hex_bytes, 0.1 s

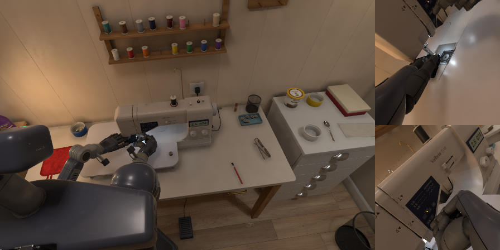R -254 836 635, -47 24 85, 88 1 48, 0, tips 21 44 80, 18 47 124, 6 43 74, -10 40 66, -22 38 60. L -409 932 596, 3 99 16, -52 15 -84, 30, tips 56 -104 74, 27 -143 97, 5 -154 102, -18 -145 98, -40 -123 85. Base. Camera 1749, -3 77 64, 100 4 0

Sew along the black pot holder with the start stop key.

800800800800800800FFF80080080080080080080080080080080080080080080079F7FF807806817890B10800800800800800800800800800800800800800800800800800800
